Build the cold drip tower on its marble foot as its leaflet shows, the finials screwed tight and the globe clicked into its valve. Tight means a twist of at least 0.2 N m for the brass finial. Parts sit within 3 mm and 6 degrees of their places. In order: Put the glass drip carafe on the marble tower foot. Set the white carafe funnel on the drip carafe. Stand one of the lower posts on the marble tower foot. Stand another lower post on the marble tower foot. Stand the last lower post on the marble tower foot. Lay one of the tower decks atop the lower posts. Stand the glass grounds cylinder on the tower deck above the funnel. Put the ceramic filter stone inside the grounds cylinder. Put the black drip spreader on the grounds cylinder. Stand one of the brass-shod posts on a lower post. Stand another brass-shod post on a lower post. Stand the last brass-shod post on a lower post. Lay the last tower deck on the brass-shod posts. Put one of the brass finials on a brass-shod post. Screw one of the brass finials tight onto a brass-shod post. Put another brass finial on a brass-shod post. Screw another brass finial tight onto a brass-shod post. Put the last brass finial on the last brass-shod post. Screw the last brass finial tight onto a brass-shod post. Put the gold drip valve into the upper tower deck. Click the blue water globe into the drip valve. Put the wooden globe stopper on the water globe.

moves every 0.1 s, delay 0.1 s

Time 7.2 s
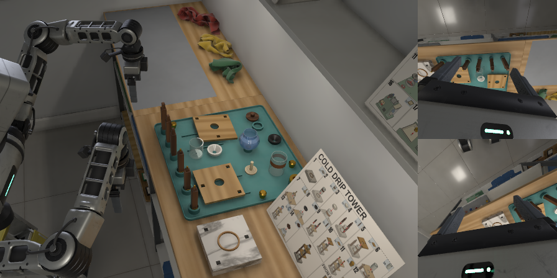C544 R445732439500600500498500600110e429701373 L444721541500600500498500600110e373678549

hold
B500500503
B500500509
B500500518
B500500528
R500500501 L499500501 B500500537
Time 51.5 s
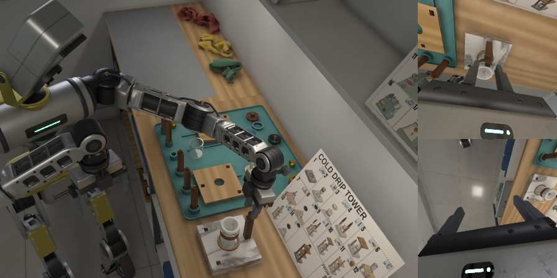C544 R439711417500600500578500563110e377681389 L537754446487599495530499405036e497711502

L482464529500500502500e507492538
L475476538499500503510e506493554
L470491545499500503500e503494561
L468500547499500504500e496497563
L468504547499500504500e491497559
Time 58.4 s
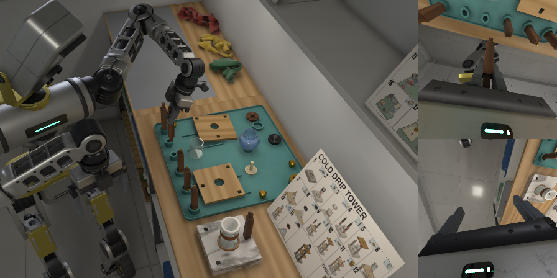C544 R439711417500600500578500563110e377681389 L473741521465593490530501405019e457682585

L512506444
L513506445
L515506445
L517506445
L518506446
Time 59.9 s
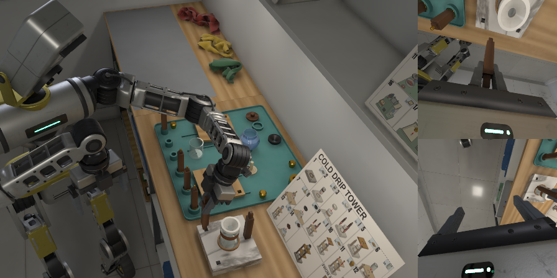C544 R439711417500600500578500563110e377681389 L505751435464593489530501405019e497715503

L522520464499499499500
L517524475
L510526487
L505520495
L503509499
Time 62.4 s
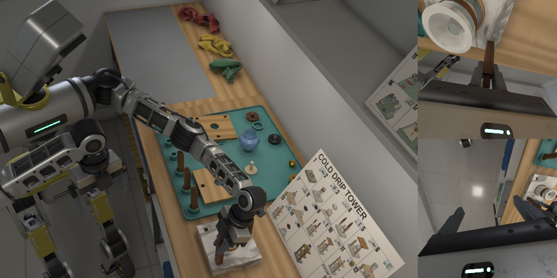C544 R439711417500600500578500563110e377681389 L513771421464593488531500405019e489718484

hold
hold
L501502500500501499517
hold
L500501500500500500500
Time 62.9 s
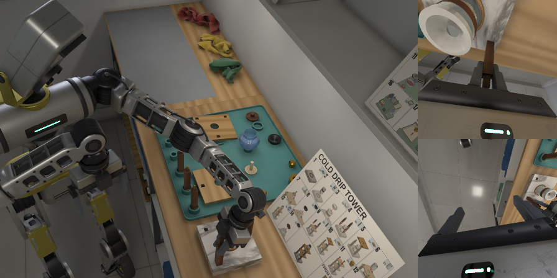C544 R439711417500600500578500563110e377681389 L514773421465593489530500405036e489718484

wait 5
L500499500
hold
hold
L499498499
L499490499
L500481500
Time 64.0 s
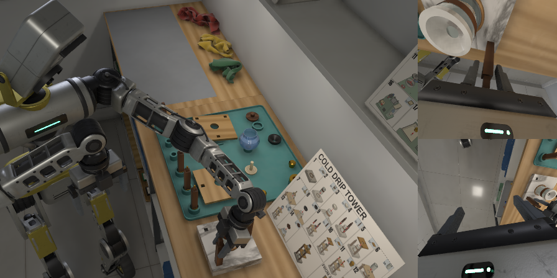C544 R439711417500600500578500563110e377681389 L513772421465593489530500405036e489718484

L500475501e505488505
L500473501e505486504
L500471502
L500471507
L499478525500500502500
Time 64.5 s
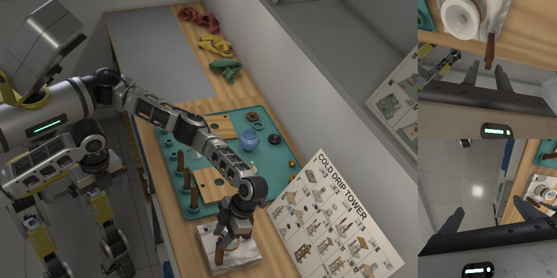C544 R439711417500600500578500563110e377681389 L514757422465593489530500405036e492712488

L498486544499500503510
L498494555499500503500
L497497557499500503500
L496499556499500503500e505503560
L497500556499500503500
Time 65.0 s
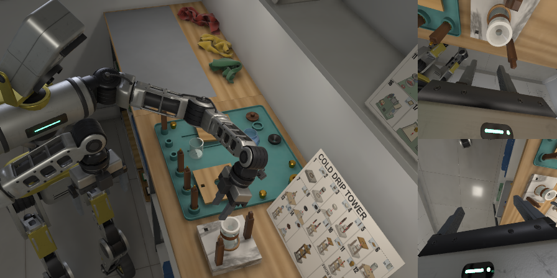C544 R439712417500600500578500563110e377681389 L512752450461591487531499405046e499716518

L497500557500500504500
L496499557500501504500
L494499556499501503500
L492499556499500503500
L490499556499500503500
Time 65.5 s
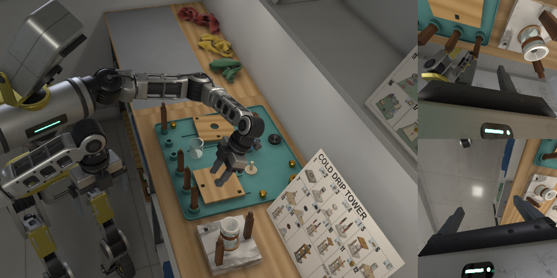C544 R439711417500600500578500563110e377681389 L510751477457589486530499405046e494711548

L487499555499500503500
L484499554500500503500
L482499553500500503500
L480499552499500503500e469464533
L477498551499500503500
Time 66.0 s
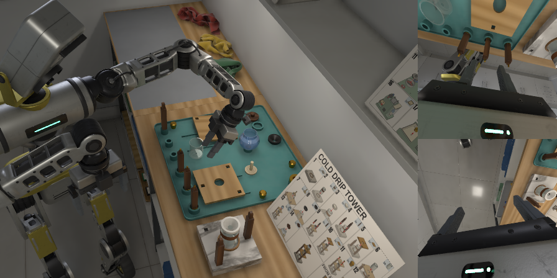C544 R439711417500600500578500563110e377681389 L502751507453587484531500405046e479693571

L475498550499500503500
L472499549500501503500
L470499547500501503500
L468499546499500503500
L467498546499500503500
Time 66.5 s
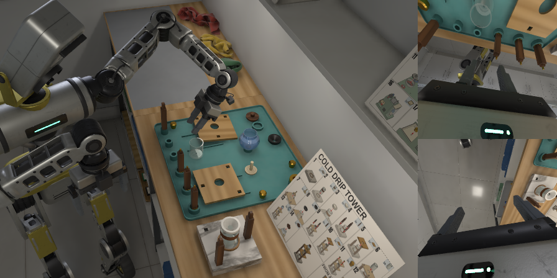C544 R439711417500600500578500563110e377681389 L486750536448584482531499405046e458677582

L466498545500500503500
L466499544500500503500
L466499545500501503500
L467499545500501503500
L468500542499500503500
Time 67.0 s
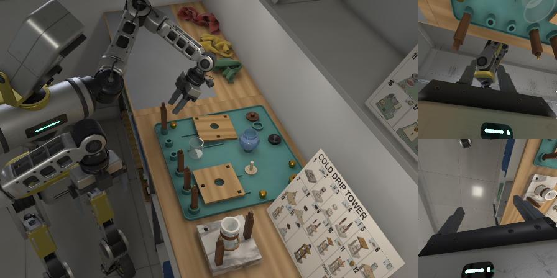C544 R439711417500600500578500563110e377681389 L469749558444581482530499405046e437670587

L476506532
L485511520500500502500
L493509509
hold
hold
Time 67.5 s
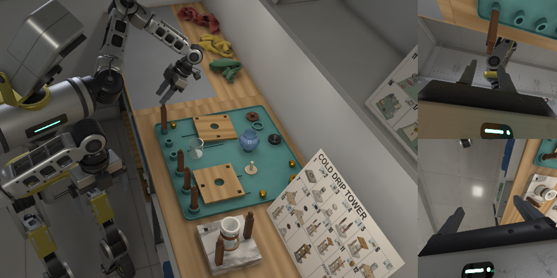C544 R439711417500600500578500563110e377681389 L460753570442579481531499405046e431671588

L501500500
L501502500
L502510501501500500500
L503518502
L502526501
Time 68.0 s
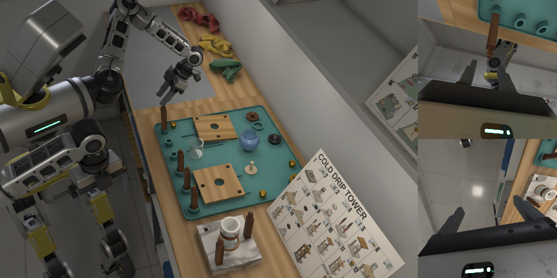C544 R439711417500600500578500563110e377681389 L461758571442579481531500405046e434672588

L501530500
L500527500
L500522500
L500517500
L500512500
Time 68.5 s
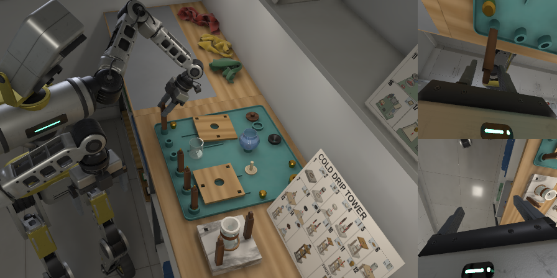C544 R439711417500600500578500563110e377681389 L461770571441579481531500405046e440679590

L500506500
hold
hold
L500500500500499500460
L500500501500499500460
L500500501500500500460
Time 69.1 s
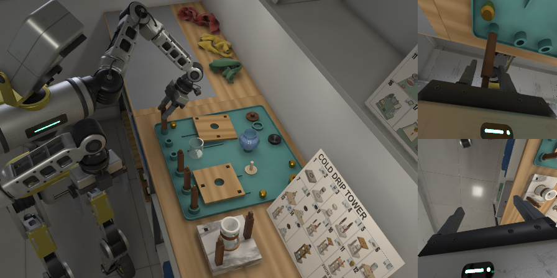C544 R439711417500600500578500563110e377681389 L461772571442579481532500405019e440679590

L500500500500500500481
L500498499
L500492499
L500486500
L500481500
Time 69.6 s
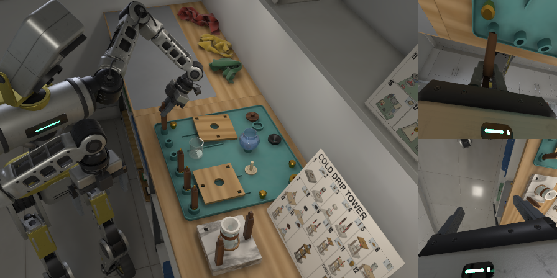C544 R439711417500600500578500563110e377681389 L461769571442579481531500405019e439678590

L500477500
L500474500
L500475500
L499484500
hold
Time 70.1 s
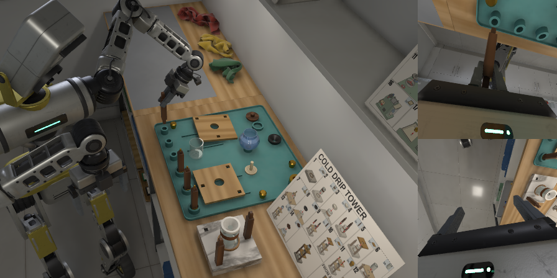C544 R439711417500600500578500563110e377681389 L461757571442579481532500405019e433672588

hold
hold
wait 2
L501500500
hold
L501500500
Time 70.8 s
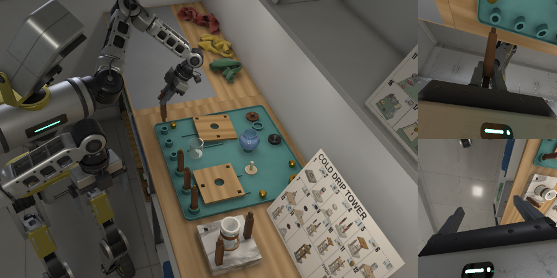C544 R439711417500600500578500563110e377681389 L461757571442579481532500405019e434672588

hold
hold
L503489497
L507478491
L517476479
L528480468
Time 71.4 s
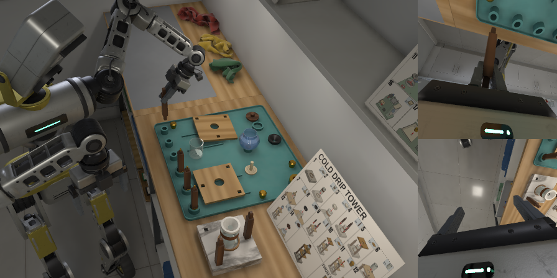C544 R439711417500600500578500563110e377681389 L463751568442579481532501405019e435670587

L535489461e536503494
L536497458
L536501458
L536502458
L535503456
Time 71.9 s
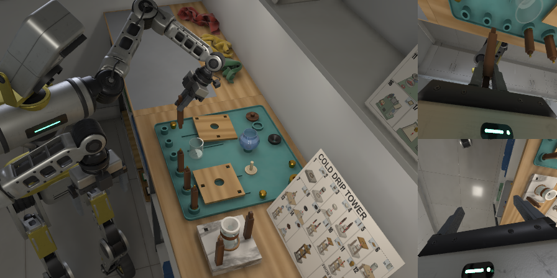C544 R439711417500600500578500563110e377681389 L482747546441579481531501405019e456676583

L533503455500501500500
L530503453
L526503451
L522503449
L519503448
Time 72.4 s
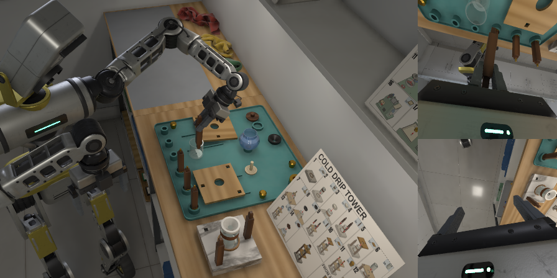C544 R439711417500600500578500563110e377681389 L499748518441579482530501405019e477691573

L515502447
L511502446
L507503445
L504503444499500499500
L501502445
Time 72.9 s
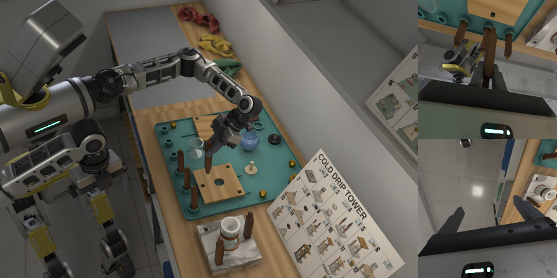C544 R439711417500600500578500563110e377681389 L504750488441579482530501405019e491709554

L499502445
L498504444
L498506445
L498514448e507511454
L499522455
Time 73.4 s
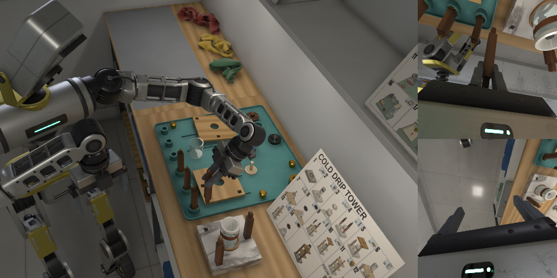C544 R439711417500600500578500563110e377681389 L503752461441579482530500405019e497719529

L499526471
L500525488
L500516498
L500506500
hold
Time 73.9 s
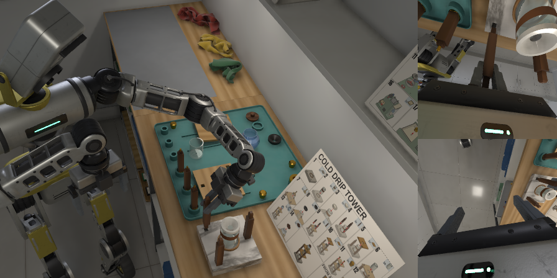C544 R439711417500600500578500563110e377681389 L503763450441579481530500405019e497723522

hold
L501501500
L501503500
L501505500
L501506500
L500505500
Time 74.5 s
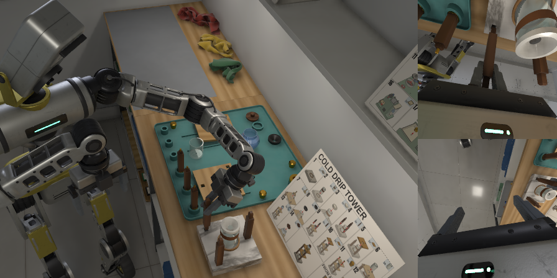C544 R439711417500600500578500563110e377681389 L503764450442579481530500405019e497723521

L500505500
L500505500
L500505500
L500505500
L500505500
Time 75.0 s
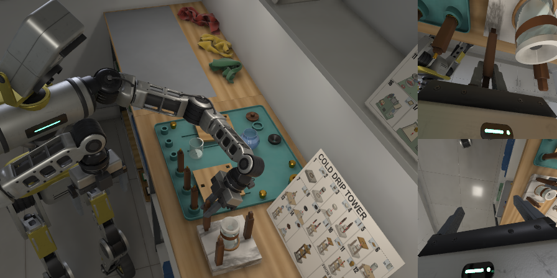C544 R439711417500600500578500563110e377681389 L503767450441579482530500405019e496724521

L500505500
L501504500
L501504500
L500505500
L500506500
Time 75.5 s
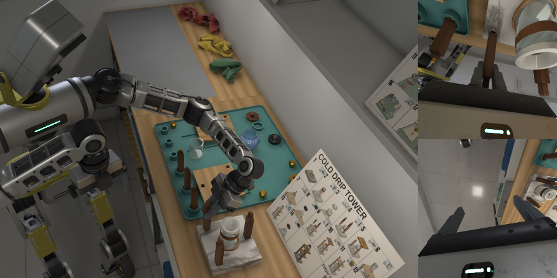C544 R439711417500600500578500563110e377681389 L503770450441579482530500405019e496725521

L500505500
L500505500
hold
hold
hold
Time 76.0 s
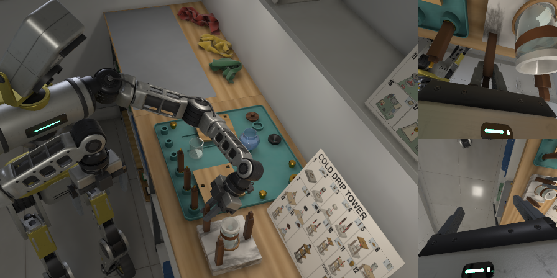C544 R439711417500600500578500563110e377681389 L503771450442579481530500405019e496726521

L501501500500500500517
hold
hold
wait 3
L500491500
L500482500
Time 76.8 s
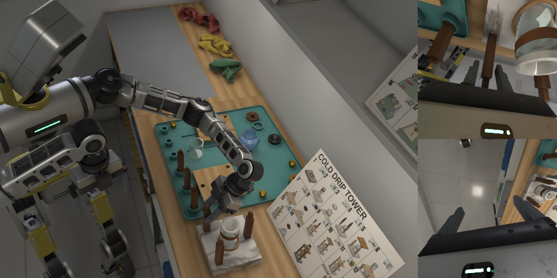C544 R439711417500600500578500563110e377681389 L503770450441579482530500405036e496725521

L500477500
L499476500
L500475500
L501476503501501499500
L506483517502500494500e503487515
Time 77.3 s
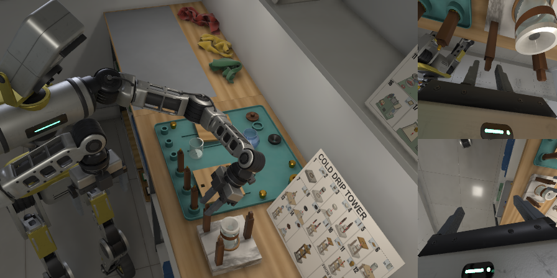C544 R439711417500600500578500563110e377681389 L503759450442579482530500405036e497721522

L512494532504500489539e501486530
L516505543505500485500
L517515546505500484500
L518519547505500484500
L518521546506500484500
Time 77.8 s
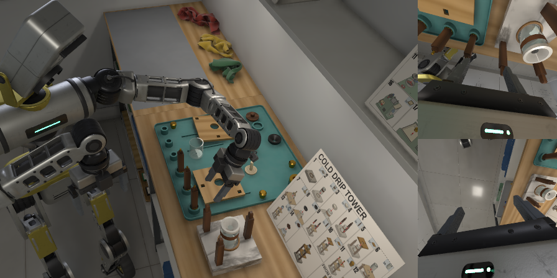C544 R439711417500600500578500563110e377681389 L512761472466593489530500405075e496715541

L517526543506500484500
L515532539506501484500
L513537532506501484500
L511540524505500485500
L507535514503500489500
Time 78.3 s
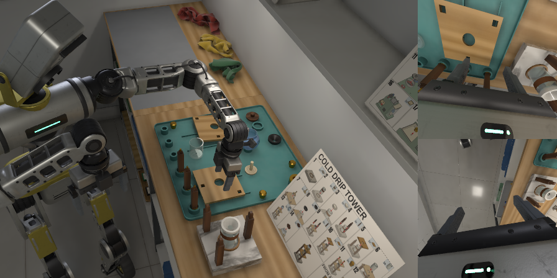C544 R439711417500600500578500563110e377681389 L520779491495600499530501405075e491710555

L503525506502500493500
L501513501
L500505500
hold
hold
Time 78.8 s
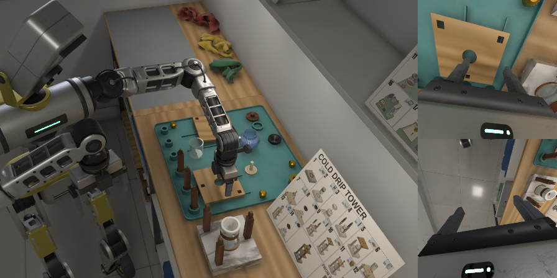C544 R439711417500600500578500563110e377681389 L521786493501600501530501405075e490712555

L500508499
L500516499499499501500
L500519499
L500517499
L499514500
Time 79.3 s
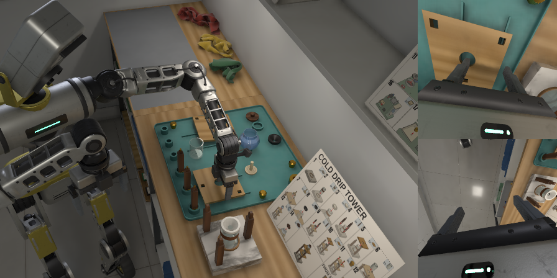C544 R439711417500600500578500563110e377681389 L521793493500600500531500405075e491714554

L500510500
L500506500
hold
hold
L500500500500500500468
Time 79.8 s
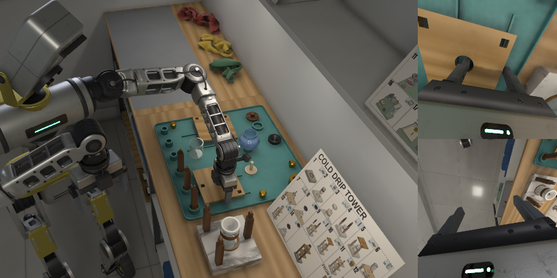C544 R439711417500600500578500563110e377681389 L521796493500600500531500405075e491715553

hold
hold
hold
L500498500
L500490500
L500480500
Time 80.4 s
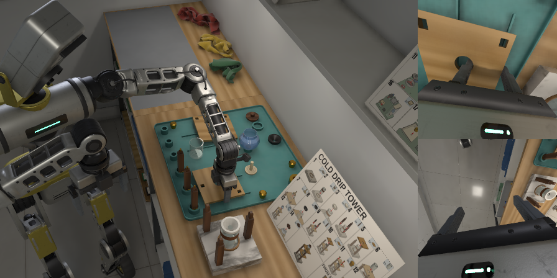C544 R439711417500600500578500563110e377681389 L521793493500600500531500405062e491715554

L500471500
L500469500
L500480500
hold
L500499500
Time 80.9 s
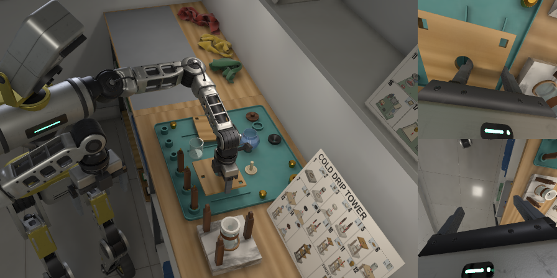C544 R439711417500600500578500563110e377681389 L521784493500600500531500405062e490711556

hold
L500497500
L500487500
L500475500
L499465498500498500500
L498462497500494500500
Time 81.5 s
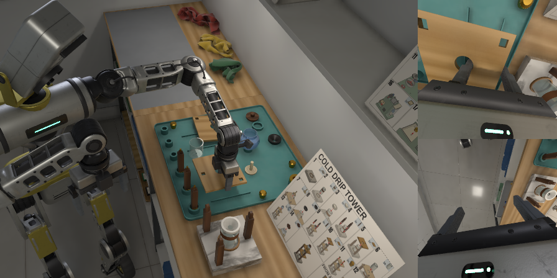C544 R439711417500600500578500563110e377681389 L521774492500600500532500405062e490708557

L498471497500488501500
L499482498501484501500
L498488497501482500500
L498489497500481500500
L498489496500481500500
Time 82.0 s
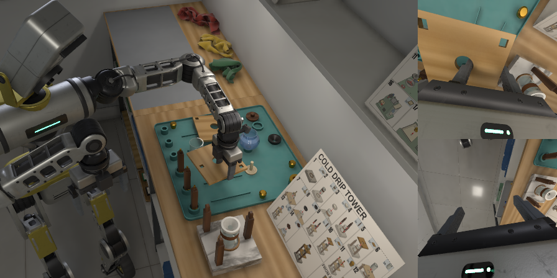C544 R439711417500600500578500563110e377681389 L520764491500600500555500417062e490707557

L497489496500481500500
L497490495500482500500
L497491495500482500500
L496491493500481500500e503499495
L495491493501481501500e503499495
